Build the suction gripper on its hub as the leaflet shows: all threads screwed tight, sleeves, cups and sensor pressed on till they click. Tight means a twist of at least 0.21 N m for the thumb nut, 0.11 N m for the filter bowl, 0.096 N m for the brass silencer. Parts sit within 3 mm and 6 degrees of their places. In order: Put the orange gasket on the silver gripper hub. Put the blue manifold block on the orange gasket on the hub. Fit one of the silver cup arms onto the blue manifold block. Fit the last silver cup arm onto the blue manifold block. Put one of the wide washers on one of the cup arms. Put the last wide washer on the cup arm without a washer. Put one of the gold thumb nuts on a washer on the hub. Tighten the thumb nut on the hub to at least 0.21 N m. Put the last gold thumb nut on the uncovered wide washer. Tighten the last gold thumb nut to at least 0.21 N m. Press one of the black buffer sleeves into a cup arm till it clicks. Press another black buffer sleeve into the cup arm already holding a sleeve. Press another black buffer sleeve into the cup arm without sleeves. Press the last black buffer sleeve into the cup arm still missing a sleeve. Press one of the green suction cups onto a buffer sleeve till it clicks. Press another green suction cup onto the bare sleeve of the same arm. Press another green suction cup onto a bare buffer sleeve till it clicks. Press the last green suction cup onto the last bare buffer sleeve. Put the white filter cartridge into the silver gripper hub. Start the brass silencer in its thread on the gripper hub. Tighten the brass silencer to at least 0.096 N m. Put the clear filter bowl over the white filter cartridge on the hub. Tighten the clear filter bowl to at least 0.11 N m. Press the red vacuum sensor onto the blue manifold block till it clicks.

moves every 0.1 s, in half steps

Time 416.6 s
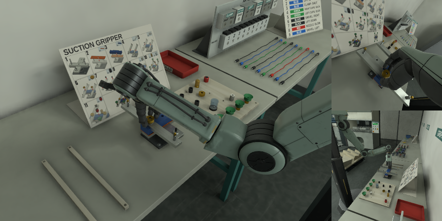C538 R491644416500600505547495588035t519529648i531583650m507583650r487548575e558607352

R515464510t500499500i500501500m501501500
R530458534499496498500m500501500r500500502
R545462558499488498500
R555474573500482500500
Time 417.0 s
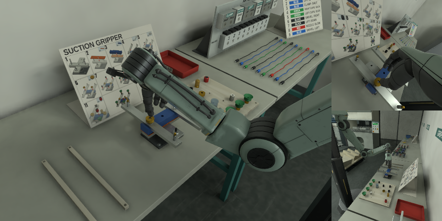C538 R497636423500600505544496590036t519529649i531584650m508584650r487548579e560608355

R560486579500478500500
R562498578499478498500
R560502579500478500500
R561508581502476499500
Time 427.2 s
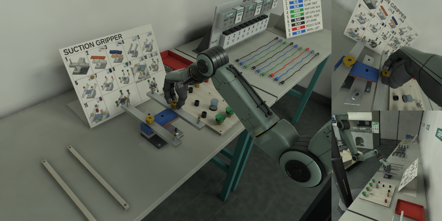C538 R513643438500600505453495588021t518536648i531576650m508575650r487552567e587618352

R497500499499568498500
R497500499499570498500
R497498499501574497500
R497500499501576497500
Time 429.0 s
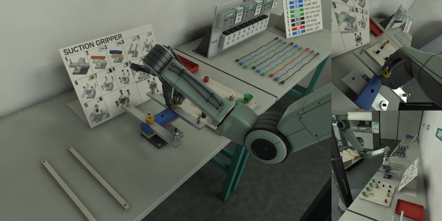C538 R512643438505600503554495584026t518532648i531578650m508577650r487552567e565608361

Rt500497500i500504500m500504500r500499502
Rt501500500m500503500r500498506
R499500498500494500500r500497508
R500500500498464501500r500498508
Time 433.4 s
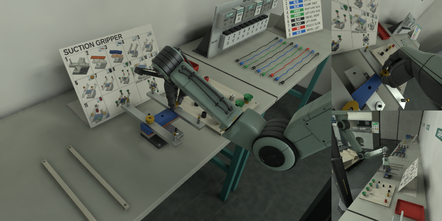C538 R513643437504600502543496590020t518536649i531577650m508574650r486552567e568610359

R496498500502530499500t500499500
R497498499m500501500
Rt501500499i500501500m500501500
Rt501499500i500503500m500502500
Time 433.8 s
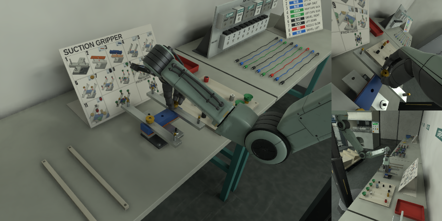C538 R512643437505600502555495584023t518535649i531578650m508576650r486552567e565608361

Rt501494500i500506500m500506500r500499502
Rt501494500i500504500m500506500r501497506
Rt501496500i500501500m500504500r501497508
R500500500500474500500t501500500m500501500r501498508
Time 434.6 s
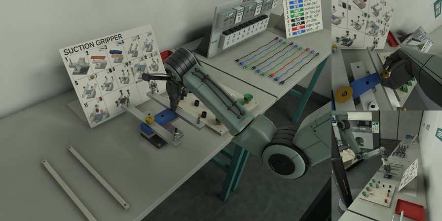C538 R513643437504600504504496600033t519530649i531582650m508582650r487548579e577615355

R503500501501426502500r500500501
R501500502501430502500
R501500502499432503500
R503500501498434501500
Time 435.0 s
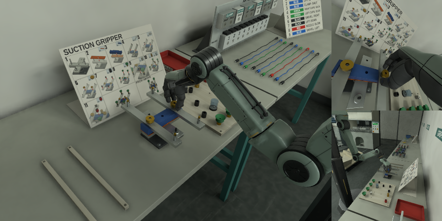C538 R513643438502600506457496590033t519530649i531582650m508582650r487548580e587618353

R503498501501434502500
R501498502499434503500
R504500503498434501500
R502500504498432501500
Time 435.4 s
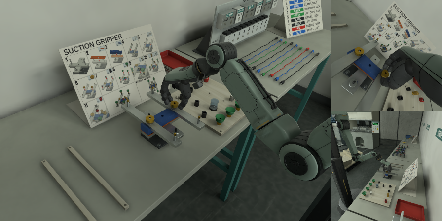C538 R513643438499600505419496558033t519530649i531582650m508582650r487548580e589617357

R501500502498430501500
R502498504498426501500
R502498504498422501500
R500500504498418501500t500504500i500496500m500497500
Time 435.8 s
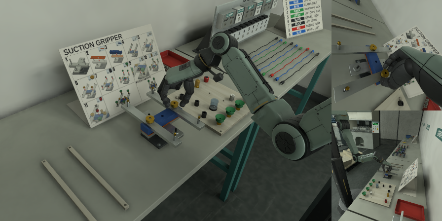C538 R513643438496600504400496507033t520530649i531582650m508582650r487548580e586612370

R499500503498416501500t500506500i500494500m500493500
R501498502498418501500i500494500m500495500
R501496502498436501500t500505500i500494500m500495500
R500496500499466498500t500501500i500498500m500499500
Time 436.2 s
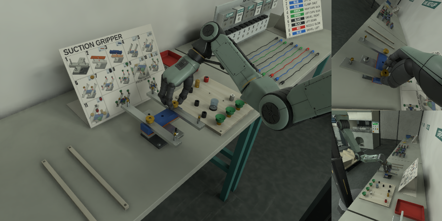C538 R513643439494600501417495445023t520535649i531578651m508577650r487548580e579603385

R502498499499520498500t500505499i499496499m500498499r500500499
R502500499500566500500t500509497i499495498m500496498r500500496
R503498496500584500500t501510497i499494498
R501498497500584500500t501510497m500496498r500500496
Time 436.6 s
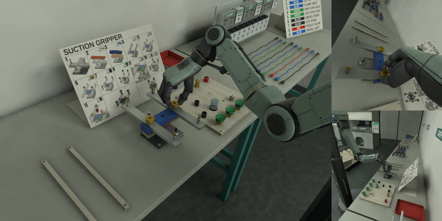C538 R513643438495600502402496478021t519537648i531577650m508576650r487548576e584609376

R499500498501582502500m500495498r500500497
R499498498501576502500i498494498r500500497
R499498498500572500500r500500497
R499498498502570499500r500501497
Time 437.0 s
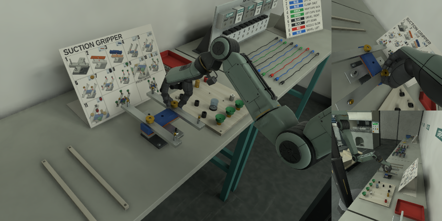C538 R513643438497600504405496530020t519537648i531577650m508576649r487548573e588616361

R499498498503568501500
R499498498503568501500t502510497r500501497
R499498498502568499500
R497498499502566499500
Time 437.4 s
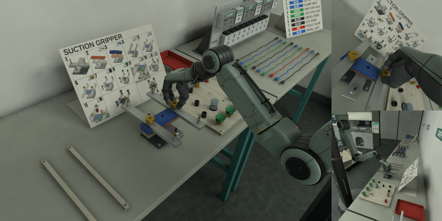C538 R513643438499600505438496578020t519537648i531577650m508575649r487550569e588618353

R497498499502566499500r500501498
R497498499502568499500
R497498499499570498500
R498498501499570498500
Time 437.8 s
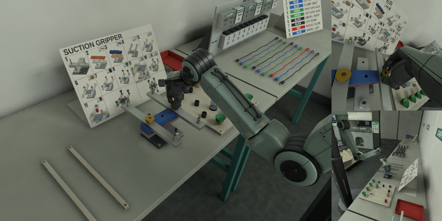C538 R513643438502600505485496599020t519537648i531577650m508575649r487551567e582617353

R498498501499574498500
R498498501499580498500
R498498501501574497500t501505499i499497499m500498499r500501500
R498498501501556497500t500501500i500499500m500499500r500501500
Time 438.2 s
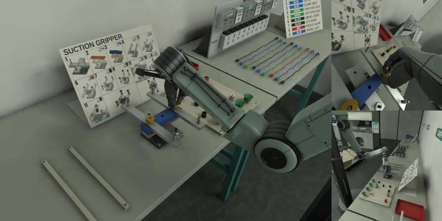C538 R513643438504600503541495591021t519536648i531577650m508575649r487551567e569611358

R498498501499534498500t500499500i500501500m500501500r500499500
R500498500499516498500r500499500
R499498498t501500500i500502500m500501500
Rt501500500m500501500
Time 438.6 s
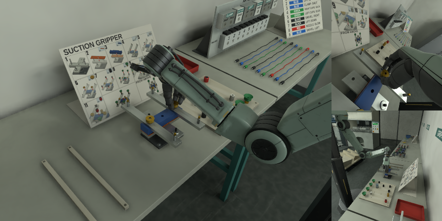C538 R512643438505600503555495583024t518534648i531578650m508577650r487550567e565608361

Rt501497500i500504500m500504500
Ri500503500m500504500
Rt500498500
R500500500498494501500t500499500m500502500r500499505
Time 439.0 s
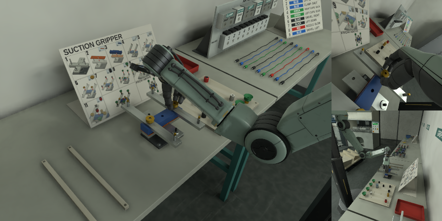C538 R512643438505600503555495584030t519532648i531581650m508580650r487550567e565608361

R502500499498462501500t500499500r500498509
R504502498500430500500r500498509
R504500500500420500500r500499507
R504498500500420500500r500500504
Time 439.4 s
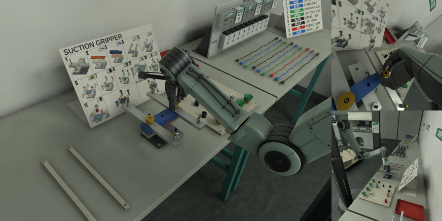C538 R512643438504600503515496599032t519531648i531582650m508582650r487548577e575614356

R502498499501422502500
R503500501501428502500
R503500501501432502500
R503500501501432502500
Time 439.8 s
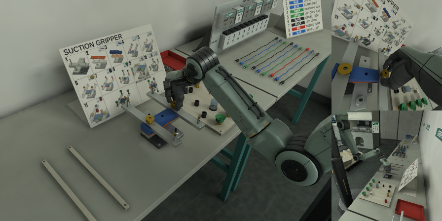C538 R513643438503600505466496594032t519531648i531582650m508582650r487548579e585618353

R503500501499434503500
R501498502499434503500
R501498502499434503500
R501500502499432503500
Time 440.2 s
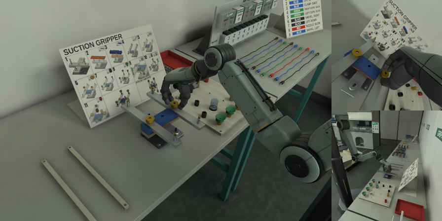C538 R513643438499600506425496565032t519531648i531582650m508582650r487548579e589618356

R502500504500430500500
R502498504500430500500
R501498502498426501500
R501500502498422501500i500499500
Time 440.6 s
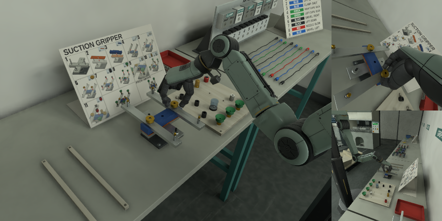C538 R513643438497600505402496518032t519531648i531582650m508582650r487548579e587614367

R500500504498418501500t500503500i500495500m500496500
R500498504497414499500t500507500i500494500m500493500
R499496503497422499500t500504500i500494500m500495500
R499496503498442501500t500503500i500500499m500495500
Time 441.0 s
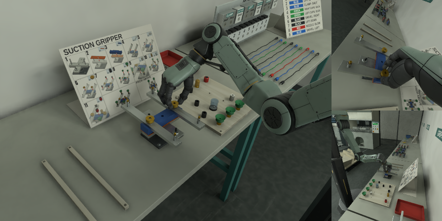C538 R513643438495600502410496457024t519535648i531578650m508577650r487548579e580604383

R500498500498482501500i499497499m500499499
R501498497499536498500t500506499i499495499m500498499r500500498
R503498496499572498500t501510497i499493498m500497498r500500496
R503500496500584500500t502511497i499493498
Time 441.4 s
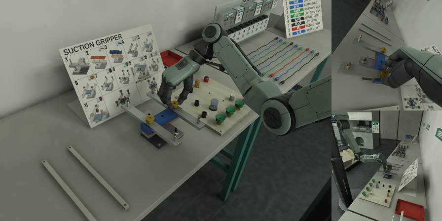C538 R513643438495600501406496467022t518536648i531577650m508576649r487548577e582607379

R501500497501584502500t502511497i499493498m500495498r500500496
R501500497501580502500r500500497
R501498497502576499500r500500497
R499498498502572499500t503510498r500501497
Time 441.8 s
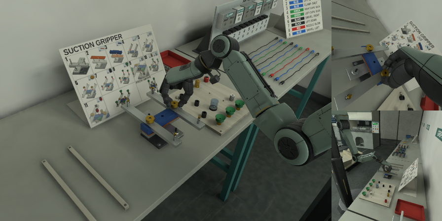C538 R513643438497600504404496528020t518537648i531576650m508576649r487548573e588615363

R499500498503568501500r500501497
R499500498503568501500
R499500498502568499500r500501497
R499500498502566499500
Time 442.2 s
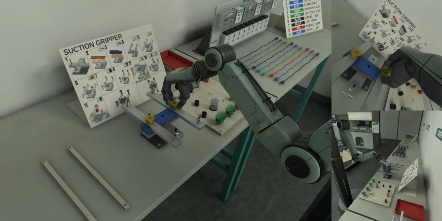C538 R513643438499600505427495568020t519536648i531576650m508576649r487549570e589618354

R497500499502566499500
R497500499500566500500r500502499
R497500499499568498500
R497500499501572497500
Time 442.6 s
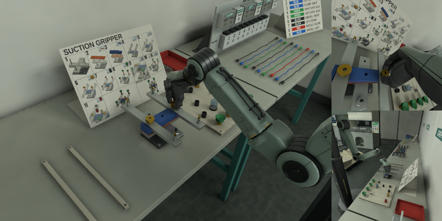C538 R513643438501600505475496597020t519536648i531576650m508575649r487552568e584617353

R497500499501572497500
R496500500499576498500
R496500502499582498500t503509498m500496499
R498498501501570497500t501504499i499497499m500498499
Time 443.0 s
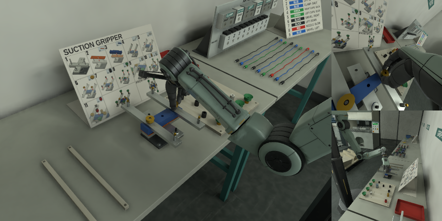C538 R513643438503600503533496594020t518536648i531576650m508575649r487552568e571612357

R497498499501550497500t501500500i500501500m500501500
R498498501499528498500t500499500
Ri500501500m500501500
Rt500499500i500501500m500501500
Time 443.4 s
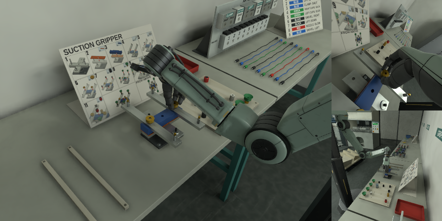C538 R512643438505600502555495584024t518534649i531577650m508577649r487552568e565608361

Rt501499500i500503500m500502500
Rt501496500i500505500m500504500
Ri500504500
Rr500498504
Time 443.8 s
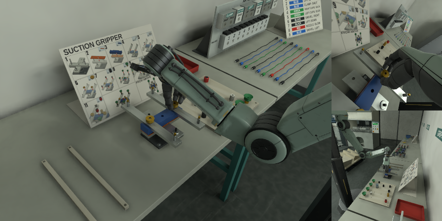C538 R512643438505600502554495584031t519531649i531582650m508580649r487552568e565608361

R501500497500478500500r500497507
R501502497500442500500i499500500m500501500r500497508
R504500498500420500500r500499507
R504498500500418500500r500500505
